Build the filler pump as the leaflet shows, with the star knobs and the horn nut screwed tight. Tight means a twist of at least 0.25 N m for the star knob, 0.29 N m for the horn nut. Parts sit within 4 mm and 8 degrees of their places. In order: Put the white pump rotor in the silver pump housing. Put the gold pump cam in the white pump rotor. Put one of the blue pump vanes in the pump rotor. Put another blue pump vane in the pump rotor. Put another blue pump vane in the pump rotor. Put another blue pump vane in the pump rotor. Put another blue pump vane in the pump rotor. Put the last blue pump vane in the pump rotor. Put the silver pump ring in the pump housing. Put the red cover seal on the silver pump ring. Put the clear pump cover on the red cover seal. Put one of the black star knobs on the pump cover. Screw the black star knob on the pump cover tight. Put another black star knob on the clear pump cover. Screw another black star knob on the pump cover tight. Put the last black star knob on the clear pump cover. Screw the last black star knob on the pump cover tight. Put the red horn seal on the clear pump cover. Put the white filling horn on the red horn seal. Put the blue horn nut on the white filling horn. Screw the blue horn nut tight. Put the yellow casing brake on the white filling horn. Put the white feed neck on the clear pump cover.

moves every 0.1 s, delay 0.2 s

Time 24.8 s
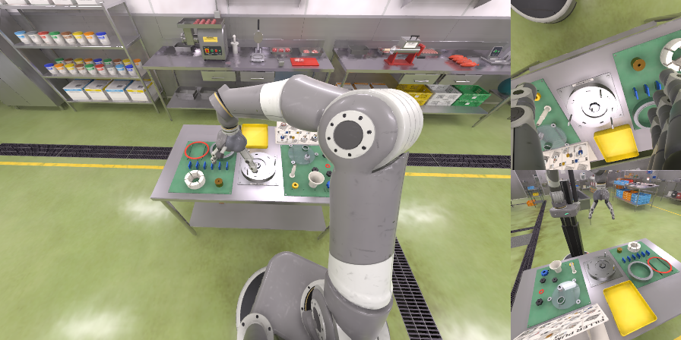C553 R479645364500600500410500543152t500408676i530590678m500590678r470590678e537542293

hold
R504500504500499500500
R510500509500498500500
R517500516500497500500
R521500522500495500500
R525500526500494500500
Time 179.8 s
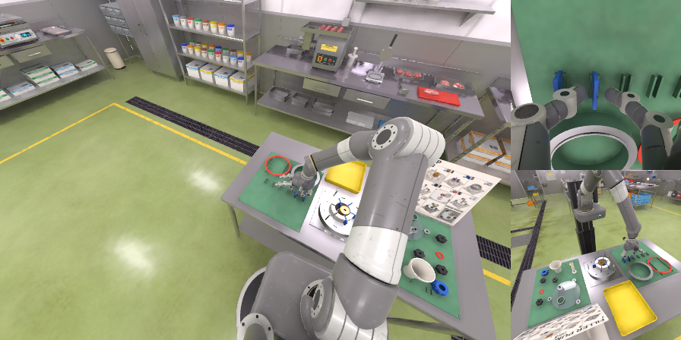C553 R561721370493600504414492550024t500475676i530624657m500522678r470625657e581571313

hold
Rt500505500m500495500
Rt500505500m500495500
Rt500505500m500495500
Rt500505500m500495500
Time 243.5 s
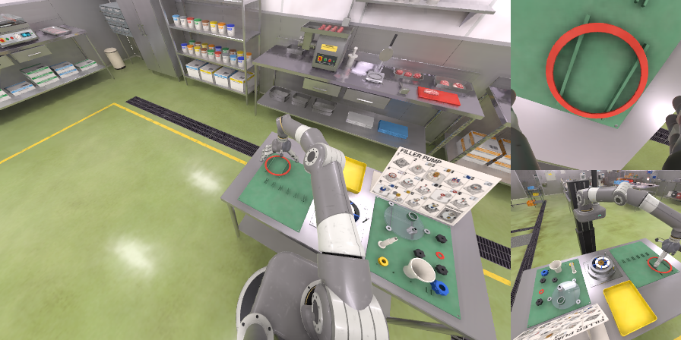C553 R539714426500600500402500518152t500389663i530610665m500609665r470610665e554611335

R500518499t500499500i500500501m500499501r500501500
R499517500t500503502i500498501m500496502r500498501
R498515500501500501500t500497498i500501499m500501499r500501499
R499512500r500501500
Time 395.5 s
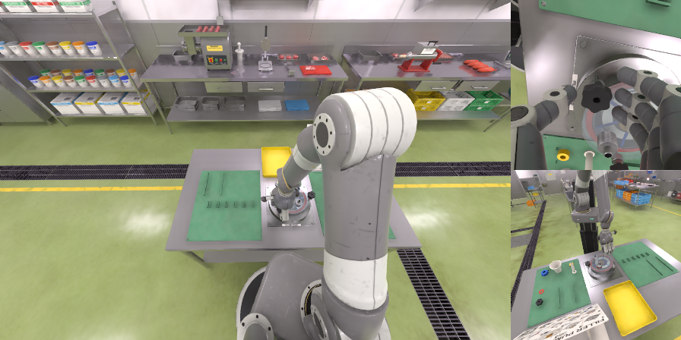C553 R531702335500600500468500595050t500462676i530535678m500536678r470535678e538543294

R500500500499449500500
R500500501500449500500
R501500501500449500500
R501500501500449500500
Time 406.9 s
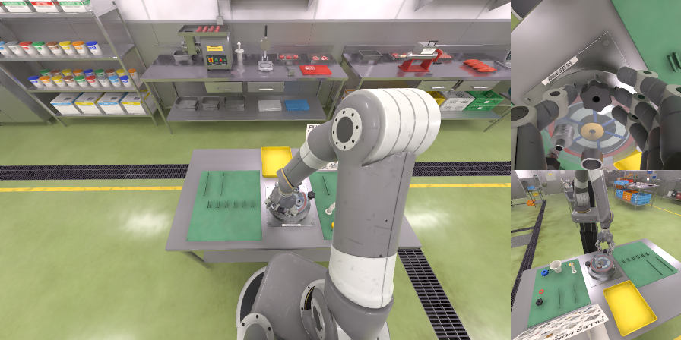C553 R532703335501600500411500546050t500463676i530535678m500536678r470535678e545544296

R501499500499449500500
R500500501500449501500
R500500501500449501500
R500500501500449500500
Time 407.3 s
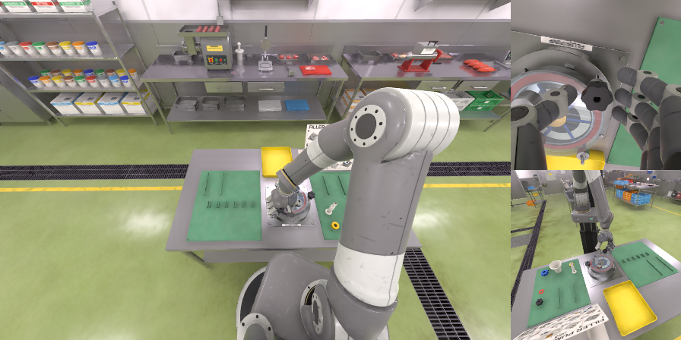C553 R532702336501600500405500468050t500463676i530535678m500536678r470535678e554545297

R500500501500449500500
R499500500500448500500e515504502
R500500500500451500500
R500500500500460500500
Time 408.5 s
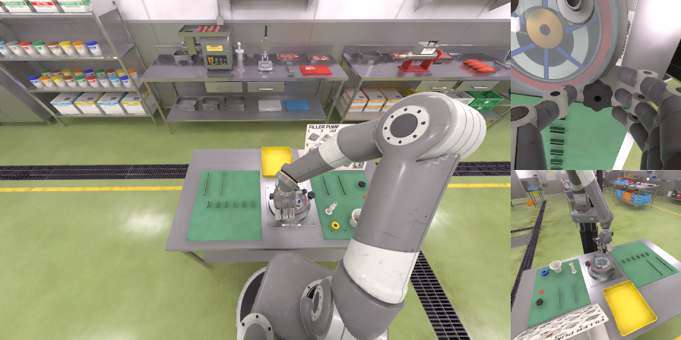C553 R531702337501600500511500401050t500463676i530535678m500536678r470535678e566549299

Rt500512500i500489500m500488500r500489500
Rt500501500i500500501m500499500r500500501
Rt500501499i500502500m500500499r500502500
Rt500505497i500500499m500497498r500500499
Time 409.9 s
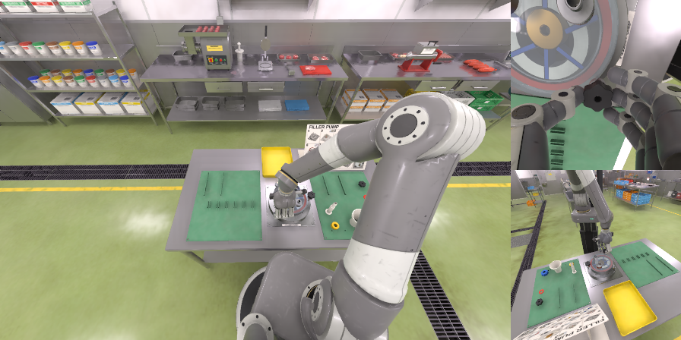C553 R531702337501600500511500401031t500474675i530522676m500529678r470521676e566549299

Rm500490498
Ri500499500
Rt500509497
R500500499500505500500
R500500499500514500500
R500500499500526500500
R501500498500538500500
R501500498500544500500
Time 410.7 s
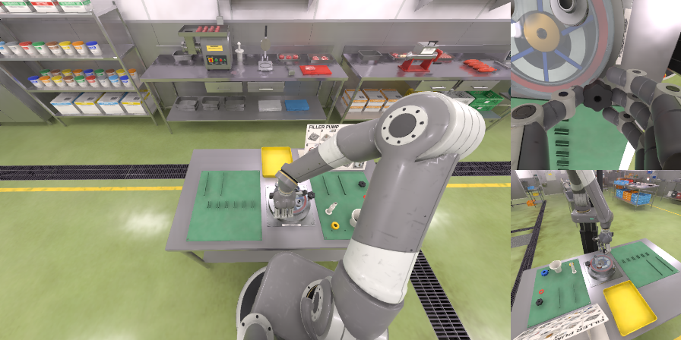C553 R531702337501600500496500400031t500474675i530521676m500529678r470521676e564548298

R500500498500546500500
R500500498500547500500
R500500498500547500500
R500500498500547500500
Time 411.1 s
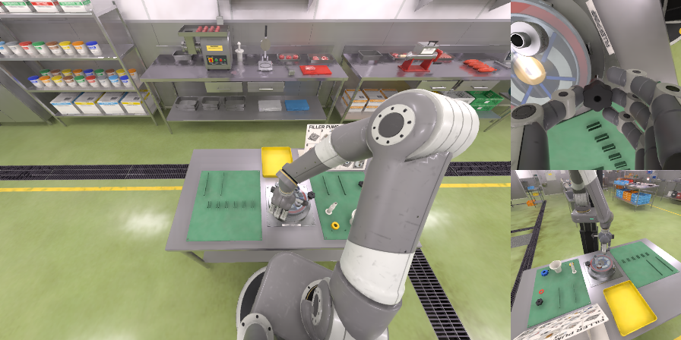C553 R532702337500600500436500423031t500474675i530521676m500529678r470521676e558546297

R500500498500547500500
R499500499500546500500
R499500499500546500500e479497496
R499500499500547500500
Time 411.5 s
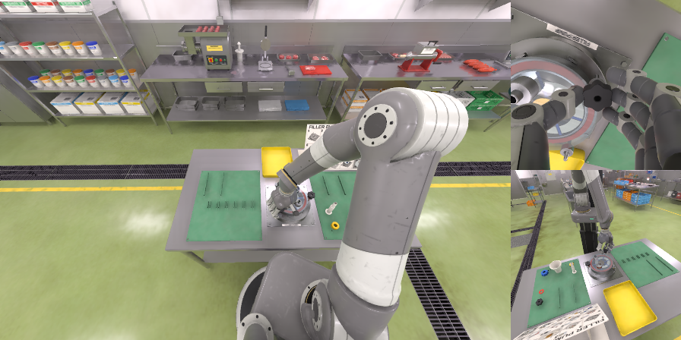C553 R532702336500600500401500484031t500474675i530521676m500529678r470521676e552545296

R499500499500547499500
R499500499500546499500
R499500499500546500500
R499500500500547500500
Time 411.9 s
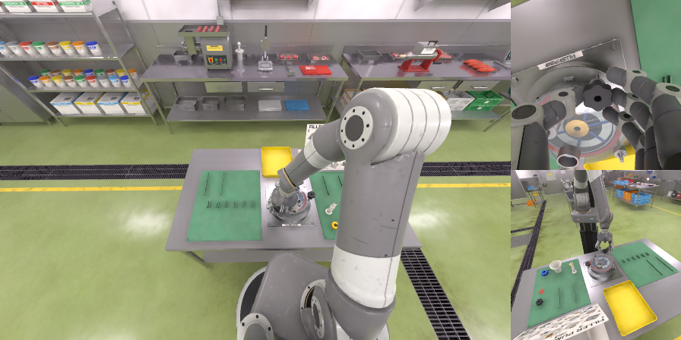C553 R532702335500600499414500551031t500474675i530521676m500529678r470521676e543543295

R498500500500546500500
R498500500500545500500
R498500500500546500500
R498500500500546499500
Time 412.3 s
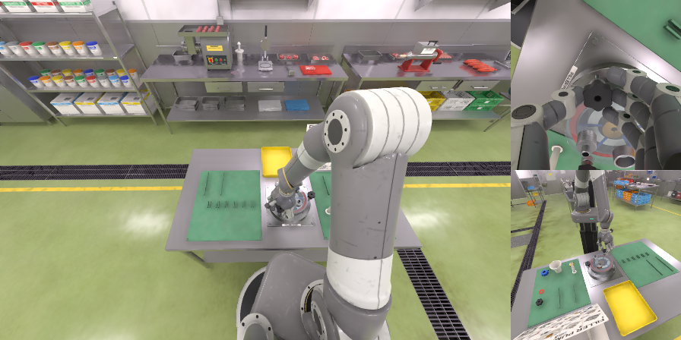C553 R531702334500600499468500595031t500474675i530521676m500529678r470521676e537543294

R499500501500546499500
R499500501500545500500
R499500501500545500500
R500500501500546500500
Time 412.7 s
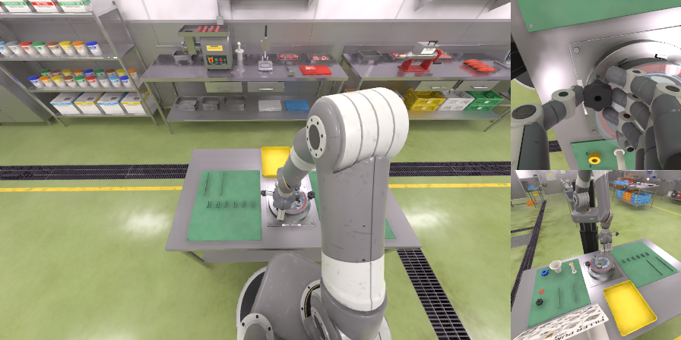C553 R530702334500600500537500593031t500474675i530521676m500529678r470521676e530544293

R500500501500546500500
R500500501500545500500
R500500501500545500500
R500500501500546499500
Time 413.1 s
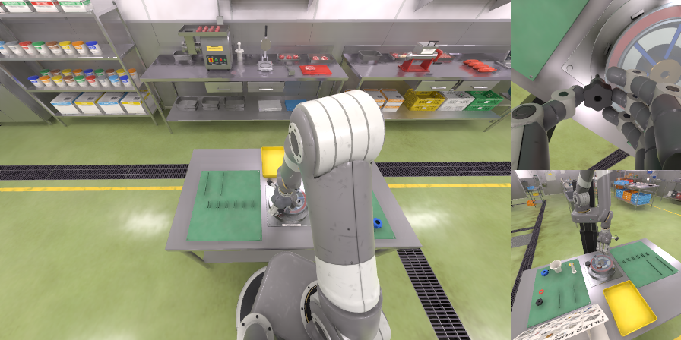C553 R530702335499600500588501547031t500474675i530521676m500529678r470521676e523545292

R500500501500546499500
R501500501500545500500
R501501500500545500500
R501501500500545500500
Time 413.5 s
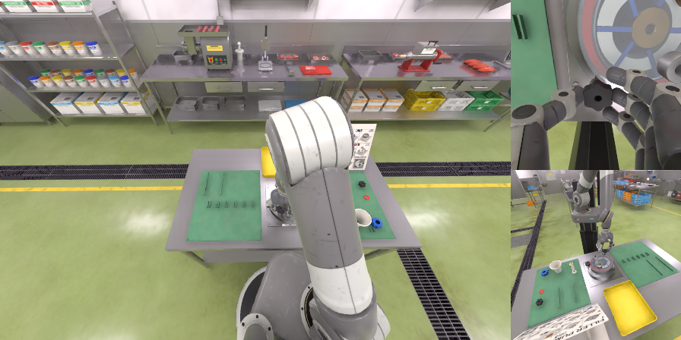C553 R530702336500600500598500479031t500474675i530521676m500529678r470521676e514547290

R501501500500545500500
R502501500500546500500
R502500500500546500500
R501500499500540500500
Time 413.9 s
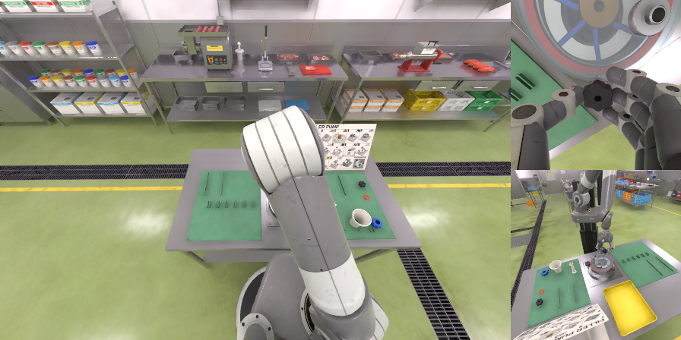C553 R530702337500600500561500421031t500474675i530521676m500529678r470521676e505550289

R501501499500531499500
R501500499500520499500
R501500499500508500500
Rt500508498m500489497
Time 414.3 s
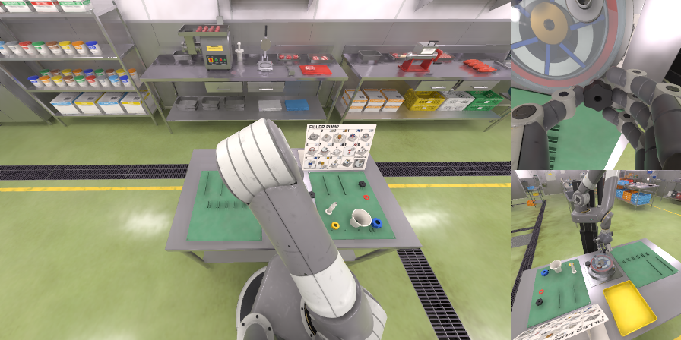C553 R531702337500600500511500401031t500474675i530521676m500529678r470521676e498554287

hold
hold
hold
hold
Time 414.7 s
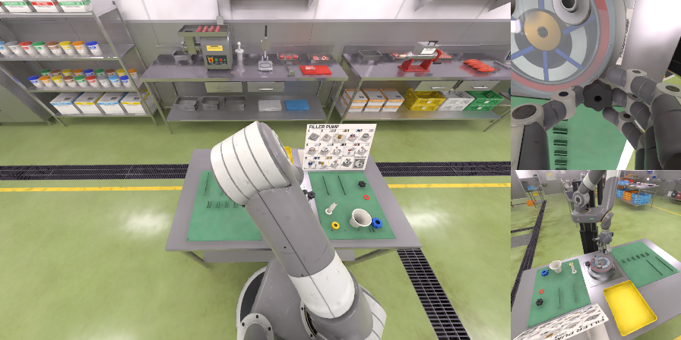C553 R531702337500600500507500400031t500474675i530521676m500529678r470521676e498554287

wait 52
Rt500508498i500499500m500488496r500499500
hold
hold
hold
hold
hold
hold
hold
hold
hold
hold
hold
hold
hold
hold
hold
hold
hold
hold
hold
hold
Rt500508498m500490497
Rt500503499m500495499
Rt500499500m500501500
Rt500498500i500502500m500502500r500502500
Rt500497500i500504500m500503500r500504500
Rt500496500i500505500m500504500r500505500
Rt500491500i500511501m500507500r500511501
Ri500510501m500504499r500510501
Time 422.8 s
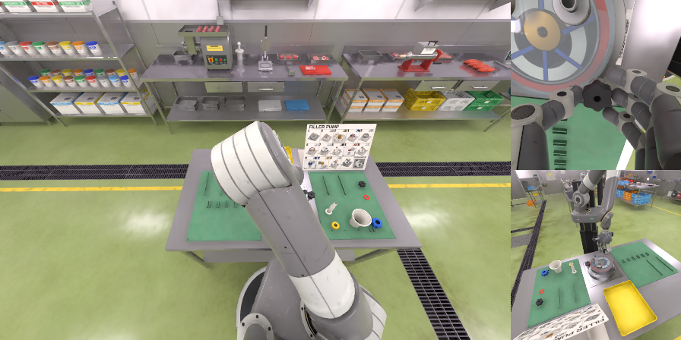C553 R531702337500600500507500400037t500471675i530523676m500532678r470523676e498554287

Ri500508501m500501499r500508501
Ri500505501r500505501
Rm500500501
hold
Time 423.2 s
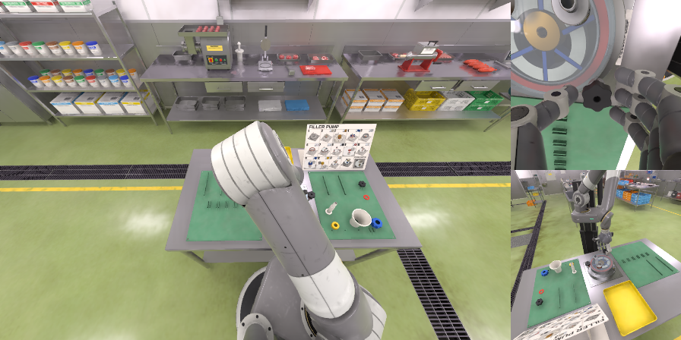C553 R531702337500600500507500400049t500463675i530533677m500536677r470533677e498554287

hold
hold
hold
hold
hold
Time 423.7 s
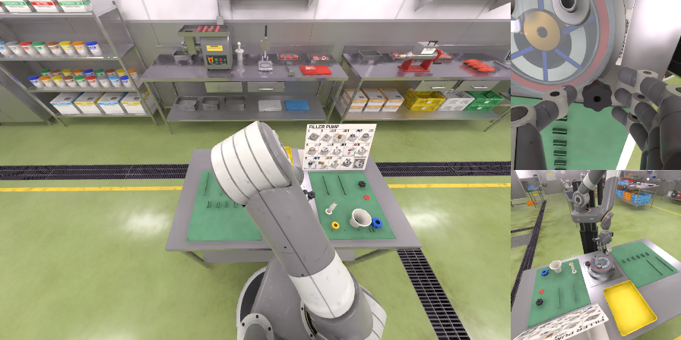C553 R531702337500600500507500400050t500463675i530535678m500536679r470535678e498554287

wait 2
R499500500500489500500
R499500500500476500500
R500500500500463500500
R500500500500453500500
R500500500500449500500
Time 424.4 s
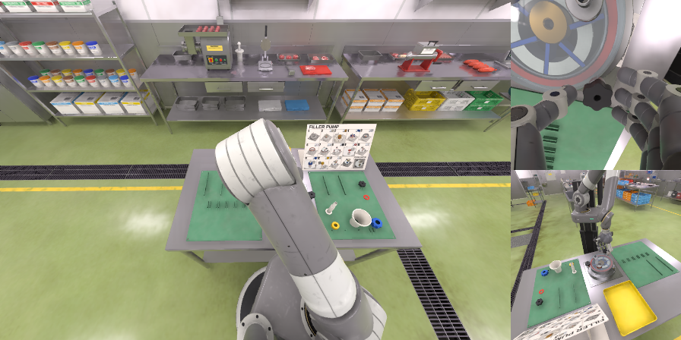C553 R531702337500600500532500405050t500463675i530535678m500536679r470535678e503551288

R500499500500449500500
R500499499500449500500
R500500499500449501500
R500500499500448501500
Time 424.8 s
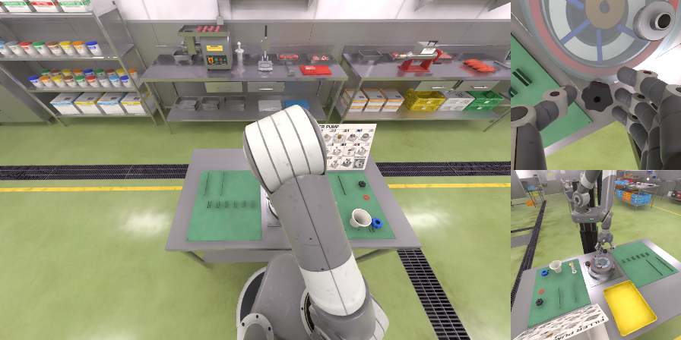C553 R530702337500600500589500455050t500463675i530535678m500536679r470535678e513547290

R500500499500449500500
R500500499500449500500
R500500499499449500500
R501500499499449500500
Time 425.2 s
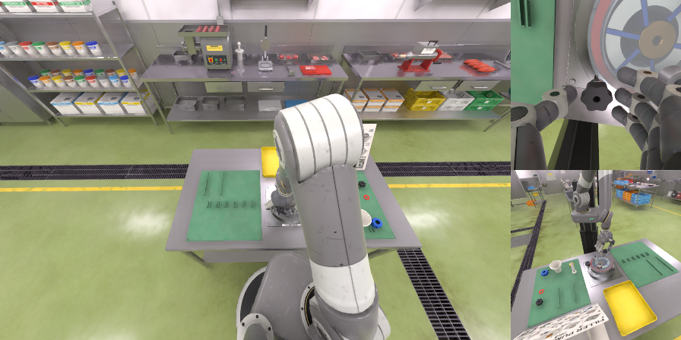C553 R530703336500600500595500532050t500463675i530535678m500536679r470535678e523545292

R501499500500449500500
R501499499500449501500
R501500499500449501500
R501500500500449500500
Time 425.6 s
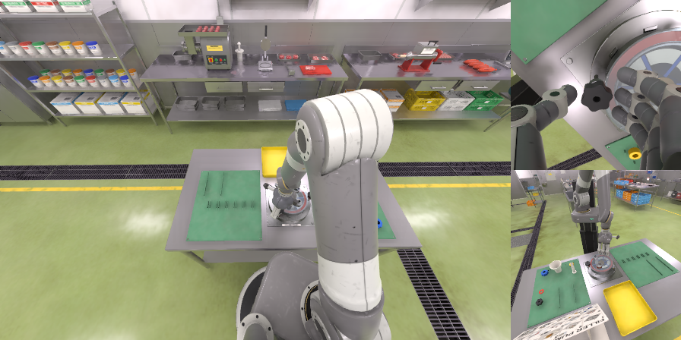C553 R530702335500600500543500590050t500463675i530535678m500536679r470535678e532544293

R501500500500449500500
R500500499500449500500
R501500500500449500500e513500503
R501500500499449500500
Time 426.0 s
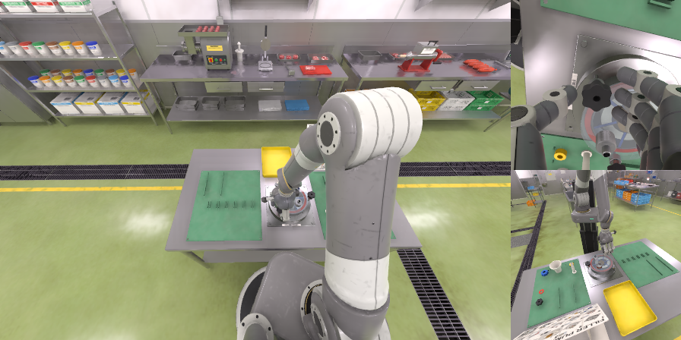C553 R532702335500600500465500594050t500463675i530535678m500536679r470535678e540543295

R500500500499449500500
R500500501500449500500
R501500501500449500500
R500500500500449500500
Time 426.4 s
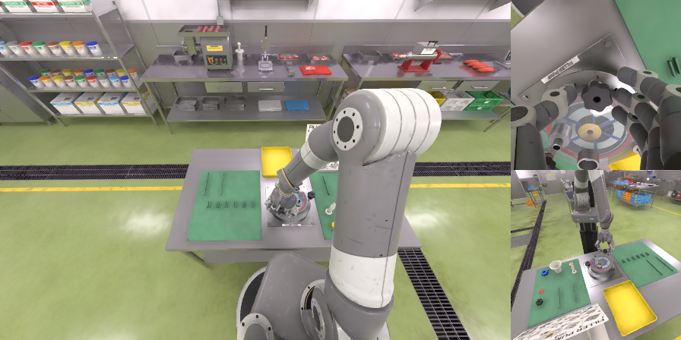C553 R532703335500600499409500541050t500463675i530535678m500536679r470535678e546544296

R500499501500448500500
R500500501500449500500
R500500501500449500500
R500500501500449501500
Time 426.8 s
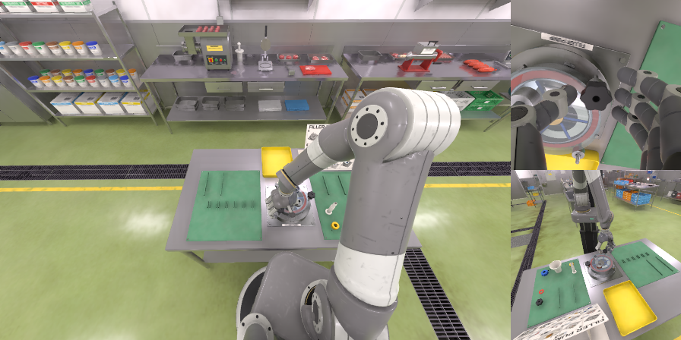C553 R532702336501600500407501463050t500463675i530535678m500536679r470535678e554545297

R500500501500449500500
R500501500500449500500
R499500500500450500500
R499500500500460500500
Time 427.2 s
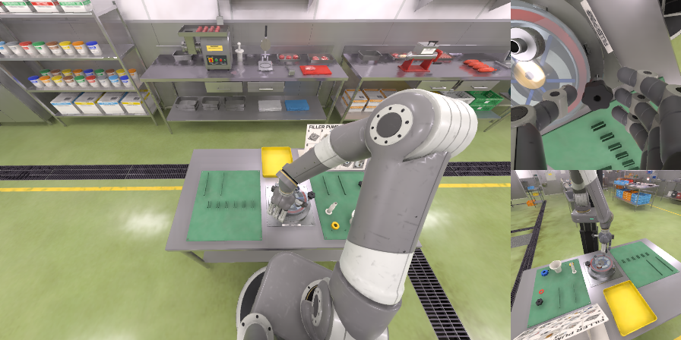C553 R531703337501600500461500408050t500463675i530535678m500536679r470535678e562548299

R500500499500472500500
R500500500500485500500
R500500500500495500500
hold
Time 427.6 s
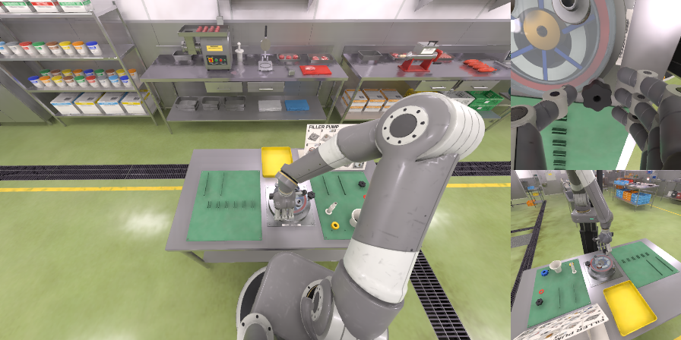C553 R531703337500600500515500401050t500463675i530535678m500536679r470535678e567549299

hold
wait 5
Rt500501500i500499500m500497499r500499500
Rt500509500i500490500m500489499r500490500
Rt500511500i500489500m500487499r500488500
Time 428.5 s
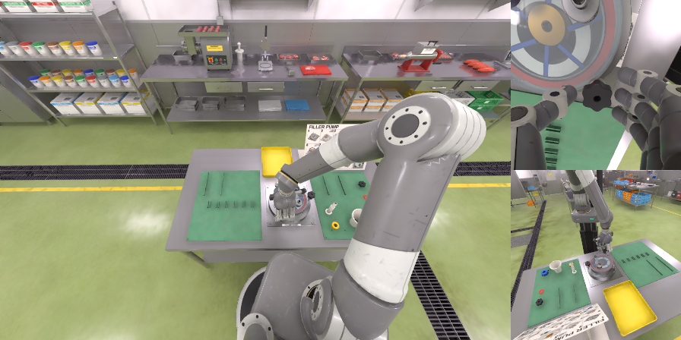C553 R531703337500600500516500401049t500463675i530535678m500535678r470535678e567549299

Rt500511500i500489500m500490500r500489500
Rt500499500i500502500m500501500r500502500
Rt500501499i500503500m500499499r500503500
Rt500506497i500500499m500496498r500501499
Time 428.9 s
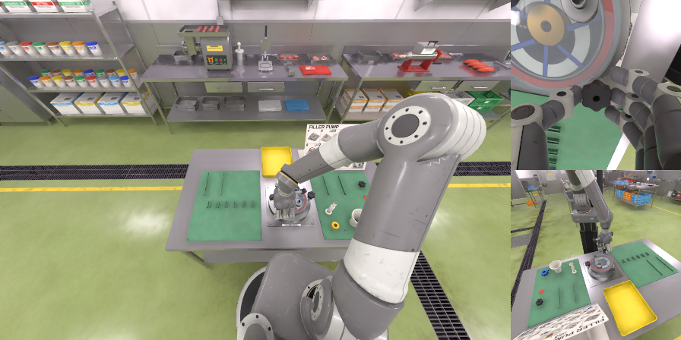C553 R531703337500600500516500401033t500471676i530525678m500528679r470524678e567549299

Rt500508497m500495498r500497498
Rt500510497i500494498m500492498r500494498
Rt500509498i500495499m500491498r500495499
Rt500508498
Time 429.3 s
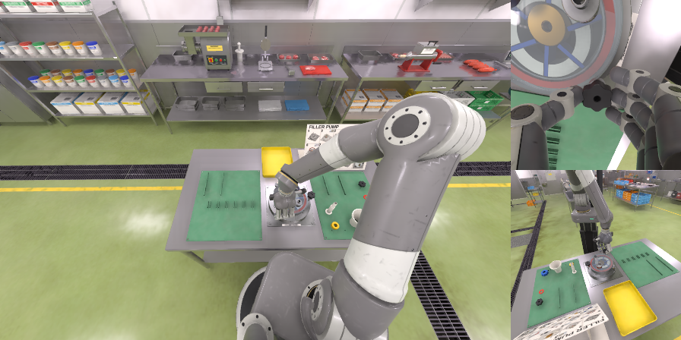C553 R531703337500600500516500401032t500473674i530524677m500529678r470524676e567549299

Rt500508498i500498500m500490498r500498500
Ri500498500
Rt500509498m500489498r500499500
Rr500499500
Ri500499500r500499500
Rm500488497r500498500
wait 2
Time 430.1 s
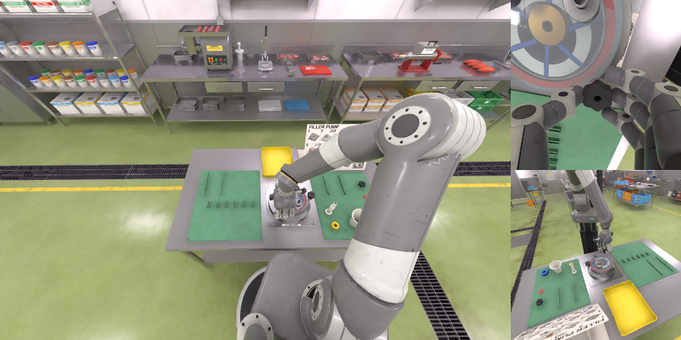C553 R531703337500600500516500401031t500474675i530519676m500529678r470519676e567549299

R500500499500510500500
R501500499500521500500
R501500499500533500500
R501500499500542500500t500510497i500499500e483494497
R501500499500546500500
